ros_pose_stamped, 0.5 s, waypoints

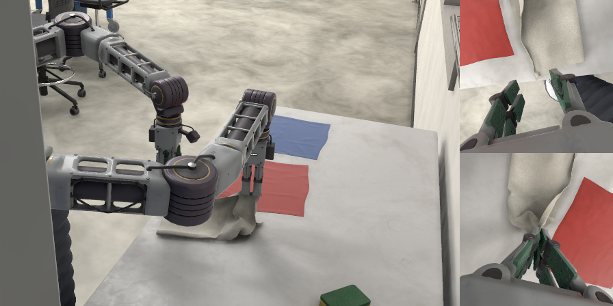R 669 -148 108, -1 0 -100, 57 82 -1, 2. L 503 8 108, 0 0 -100, -57 -82 0, 60. Camera -47 -1269 889, 44 77 -46, 88 -47 5
right_pose: {position: {x: 0.6687, y: -0.1483, z: 0.1083}, orientation: {x: -0.299, y: -0.954, z: 0.002, w: 0.003}}
right_gripper: {position: 0.0022}
left_pose: {position: {x: 0.5026, y: 0.0079, z: 0.1084}, orientation: {x: -0.953, y: 0.302, z: 0.002, w: 0.000}}
left_gripper: {position: 0.0596}

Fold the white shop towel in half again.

right_pose: {position: {x: 0.6682, y: -0.1481, z: 0.1086}, orientation: {x: -0.304, y: -0.953, z: 0.002, w: 0.002}}
right_gripper: {position: 0.0020}
left_pose: {position: {x: 0.5066, y: -0.0055, z: 0.0534}, orientation: {x: -0.935, y: 0.354, z: 0.005, w: 0.001}}
left_gripper: {position: 0.0244}
